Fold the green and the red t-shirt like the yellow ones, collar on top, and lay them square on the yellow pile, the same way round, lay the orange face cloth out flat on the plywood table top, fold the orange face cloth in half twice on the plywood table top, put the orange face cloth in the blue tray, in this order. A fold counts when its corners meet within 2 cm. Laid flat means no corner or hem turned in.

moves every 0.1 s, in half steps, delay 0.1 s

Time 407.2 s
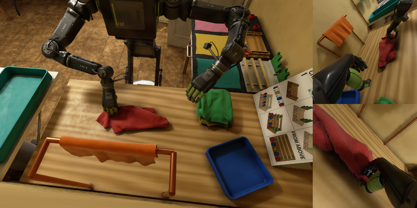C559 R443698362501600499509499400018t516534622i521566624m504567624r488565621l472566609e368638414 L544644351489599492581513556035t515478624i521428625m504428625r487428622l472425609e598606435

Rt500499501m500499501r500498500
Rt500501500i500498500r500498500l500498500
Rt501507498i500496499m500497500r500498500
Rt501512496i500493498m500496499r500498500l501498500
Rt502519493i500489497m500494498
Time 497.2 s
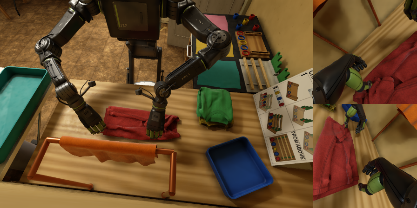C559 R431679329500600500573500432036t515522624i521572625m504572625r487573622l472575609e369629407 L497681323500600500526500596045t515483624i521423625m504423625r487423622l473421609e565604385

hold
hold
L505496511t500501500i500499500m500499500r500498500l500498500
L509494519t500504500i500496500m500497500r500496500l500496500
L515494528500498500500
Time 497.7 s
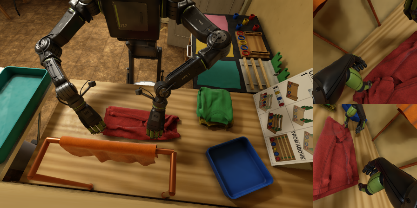C559 R431679329500600500573500432036t515522624i521572625m504572625r487573622l472575609e369629407 L498681325500600500527500596046t515484624i521423625m504422625r487422622l473420609e566604386

L517494534t500505500i500495500m500495500r500495500l500495500
L519494538500498500500l500497500
L519494538t500504500i500497500m500496500r500496500l500497500
L520496537500498500500l500498500
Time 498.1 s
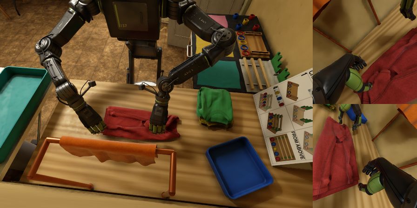C559 R431679329500600500573500432036t515522624i521572625m504572625r487573622l472575609e369629407 L502680331500600500525500597056t515489625i521417625m504417625r487417622l473415609e573604390

L519498538t500503500i500498500m500498500r500498500l500498500
L518498537500498500500e520498517
L517498534t500501500e517496514
L519500536500498500500
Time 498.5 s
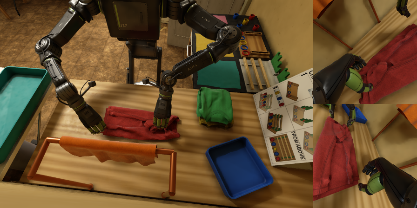C559 R431679329500600500573500432036t515522624i521572625m504572625r487573622l472575609e369629407 L506679339500600499524501597061t515492625i521415625m504415625r487415622l472412609e578603394

L518502540502496501500
L518504537
L516512536501498498500
L516516533501498498500
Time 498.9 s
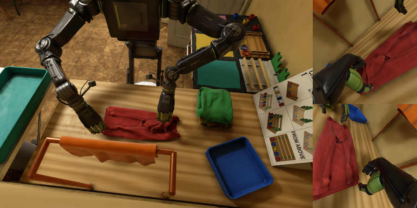C559 R431679329500600500573500432036t515522624i521572625m504572625r487573622l472575609e369629407 L510681347499600500522500598061t515492625i521415625m504415625r487415622l472412609e583605399

L514520532500496500500
L512522531
L511524525
L509532519e500512503
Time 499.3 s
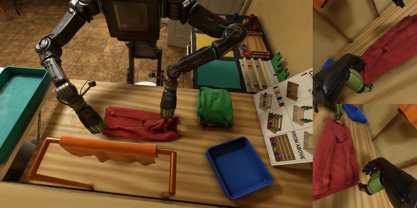C559 R431679329500600500573500432036t515522624i521572625m504572625r487573622l472575609e369629407 L513686353500600500520500598061t515492625i521415625m504415625r487415622l472412609e586608402

L505536511
L501538506
L500538507
L500522520
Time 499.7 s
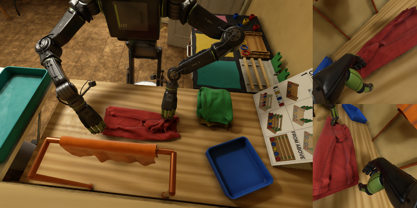C559 R431679329500600500573500432036t515522624i521572625m504572625r487573622l472575609e369629407 L514694355500600500520500598061t515492625i521415625m504415625r487415622l472412609e585612402

L502508536
L503500544
L503494541
L497482528500502500500e505488503
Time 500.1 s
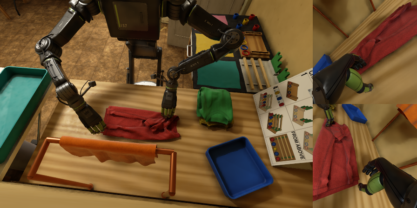C559 R431679329500600500573500432036t515522624i521572625m504572625r487573622l472575609e369629407 L515696362500600500520500598061t515492625i521415625m504415625r487415622l472412609e587614405

L495468514500506500500e505482503
L494460508500508500500e507482507
L494460505500508500500e508478506
L495466504500506500500
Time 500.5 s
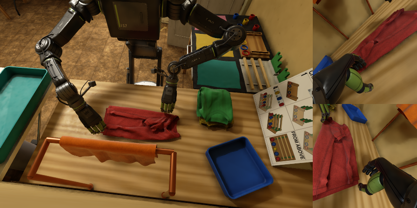C559 R431679329500600500573500432036t515522624i521572625m504572625r487573622l472575609e369629407 L514690365500600499524501597061t515492625i521415625m504415625r487415622l472412609e589610406

L498476503
L499486502500502500500
hold
hold
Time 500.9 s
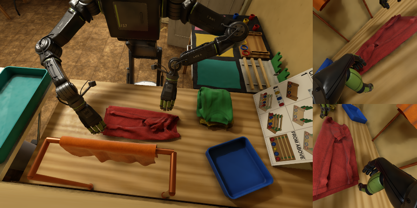C559 R431679329500600500573500432036t515522624i521572625m504572625r487573622l472575609e369629407 L513685365499600499526501596061t515492625i521415625m504415625r487415622l472412609e590608407

hold
L499500494501498498500
L501500488501496498500
L501502481500494500500
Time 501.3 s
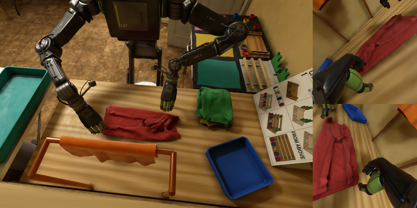C559 R431679329500600500573500432036t515522624i521572625m504572625r487573622l472575609e369629407 L514686364500600500525500597061t515492625i521415625m504415625r487415622l472412609e589608406

L502506477500492500500
L505510476500494500500
L505514479500494500500
L503520485
